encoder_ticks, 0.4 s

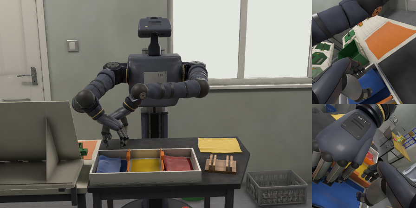R joints 70 26 -41 55 86 -96 -67, 639 -193 134, 0 0 -100, 2 100 0, 40, tips 15 19 124, 21 74 125, 4 75 125, -13 75 122, -28 77 109. L joints 86 -2 -84 64 100 -60 -28, 526 -190 133, 0 0 -100, 1 100 0, 40, tips 15 -19 124, 21 -74 125, 4 -75 125, -13 -75 121, -27 -77 109. Torso joints 680. Base. Camera 2064 -86 661, -97 4 -25, 5 100 -1
2845,2341,1579,2675,3027,954,1291,40,15,19,124,21,74,125,4,75,125,-13,75,122,-28,77,109,3027,2021,1091,2780,3188,1365,1726,40,15,-19,124,21,-74,125,4,-75,125,-13,-75,121,-27,-77,109,680,0,0,2048

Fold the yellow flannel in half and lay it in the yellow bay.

2786,2330,1578,2864,3015,991,1455,43,15,18,124,21,76,125,4,76,125,-13,76,122,-28,78,109,3030,2185,1080,3025,3167,1376,1815,43,15,-18,124,21,-75,125,4,-75,125,-13,-76,121,-28,-78,109,682,0,0,2048
